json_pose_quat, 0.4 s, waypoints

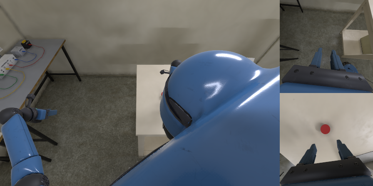R 332 -687 117, -1 0 -100, 41 -91 -1, 68. L 722 9 207, 31 -48 -82, -84 -54 0, 30. Base. Head -48 52. Camera 81 -56 876, 41 -46 -79, -74 -67 0
{"right": {"position": [0.332, -0.687, 0.117], "rotation": [0.003, -0.978, -0.209, 0.003], "gripper": 0.068}, "left": {"position": [0.722, 0.009, 0.207], "rotation": [0.144, 0.838, -0.456, 0.263], "gripper": 0.030}, "base": [0.000, 0.000, 0.000], "head": [-0.839, 0.908]}

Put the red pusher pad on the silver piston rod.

{"right": {"position": [0.361, -0.673, 0.065], "rotation": [0.000, -0.962, -0.273, -0.002]}, "head": [-0.837, 0.908]}
